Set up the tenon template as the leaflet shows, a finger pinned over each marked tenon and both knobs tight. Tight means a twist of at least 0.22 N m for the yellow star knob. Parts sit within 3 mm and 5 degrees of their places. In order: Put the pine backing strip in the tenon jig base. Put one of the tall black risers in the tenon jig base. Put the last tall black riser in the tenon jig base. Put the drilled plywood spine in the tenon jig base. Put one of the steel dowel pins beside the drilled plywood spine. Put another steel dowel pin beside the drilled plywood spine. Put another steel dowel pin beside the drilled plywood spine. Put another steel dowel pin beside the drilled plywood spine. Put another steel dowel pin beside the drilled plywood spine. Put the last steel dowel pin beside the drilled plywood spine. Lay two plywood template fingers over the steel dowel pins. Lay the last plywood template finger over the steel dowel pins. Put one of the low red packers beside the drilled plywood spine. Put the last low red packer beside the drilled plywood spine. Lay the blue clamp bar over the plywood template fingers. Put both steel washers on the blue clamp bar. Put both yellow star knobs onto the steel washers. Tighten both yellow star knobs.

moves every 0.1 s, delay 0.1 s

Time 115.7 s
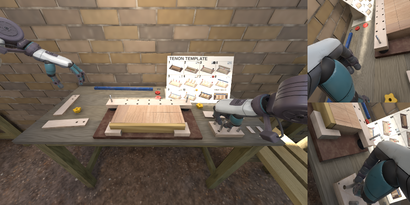C536 R575584326529594519445500584000t520546652i525569654m509556578e664542225 L387561376500600501410500457068t521486653i529398655m506398655e333543267

hold
hold
hold
hold
R499497501t507524491i504478491
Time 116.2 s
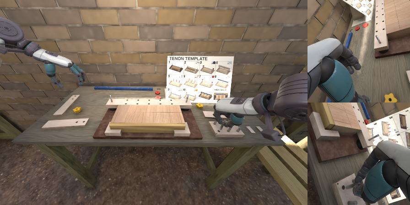C536 R574584326529594519445500584000t520546652i525569654m509556578e664542225 L387561376500600501410500457068t521486653i529398655m506398655e333543267

R498493501e500495502
R496487501e500493504
R493482502i498477489
R487477504
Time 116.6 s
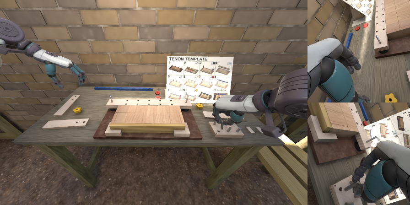C536 R573579327529594519445500584000t521548652i532568654m509556578e663541227 L387562376500600501410500457068t521486653i529398655m506398655e333543267

R480473508
R472475512t509522491
R466480516e485492546
R464486519e482492548
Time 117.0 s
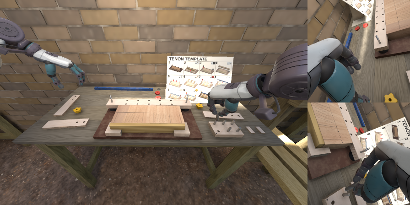C536 R562570332529594519445500584000t520547652i529569654m509556578e659538242 L387561376500600501410500457068t521486653i529398655m506398655e333543267

R463489521t510523491e479493548
R462492521e476495547 Le500502501
R461493521e474495546
R460496520e474497544
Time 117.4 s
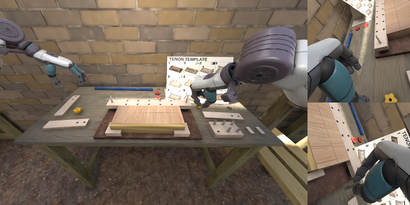C536 R547567341529594518445501584000t521547652i529569654m509556578e649536263 L387562376500600500410500457068t521486653i529398655m506398655e333544267

R459498519e471497543
R458500518t510523490e469498541
R457500517e469497538
R456501515501499501500e467498536
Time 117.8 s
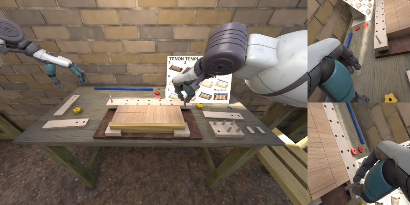C536 R530566348529594518445501584000t523546652i529569654m509556578e636534280 L387562376500600501410500457068t521486653i529398655m506398655e333544267

R457501516e466499534
R458499517e464498533
R457499516e463496531 Le500497500
R457501515e462497529
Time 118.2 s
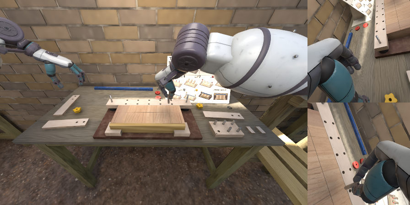C536 R512565355528594518445500583000t523546652i529569654m509556578e621532294 L387561376499600500410500457068t521486653i529398655m506398655e333543267

R456500515501500500500t509524490e461497527
R457503515e461499525
R458503516e462499523
R459503516e462500521
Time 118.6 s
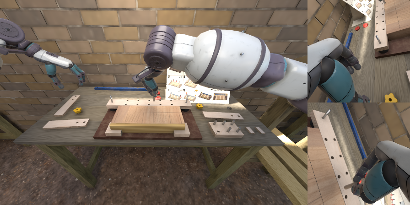C536 R494566362529594518445500584000t524546652i529569654m509556578e604532305 L387562376500600501410500457068t521486653i529398655m506398655e333543267

R459501516e461499519
R458500515e461497517
R459502513e461499515
R461504513e463501513
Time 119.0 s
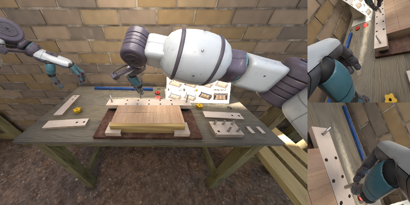C536 R477567368529594518445501584000t525546652i529569654m509556578e588531313 L387561376499600500410500457068t521486653i529398655m506398655e333543267

R463506514e465502511
R469511512e470505509 L500501500
R474511510e476504507
R480510508
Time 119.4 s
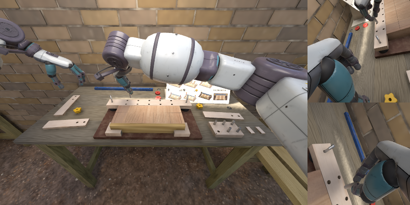C536 R463570373529594518445501584000t525546652i529569654m509556578e575532317 L387561376500600501410500457068t521486653i529398655m506398655e333543267

R484507506
R490504504t508524491
R494503501
R498501501
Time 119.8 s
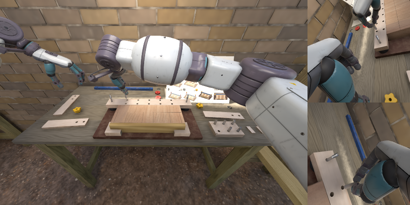C536 R458572375529594519445500583000t526546652i529569654m509556578e570532318 L387561376500600501410500457068t521486653i529398655m506398655e333543267

hold
hold
hold
hold
R501501500
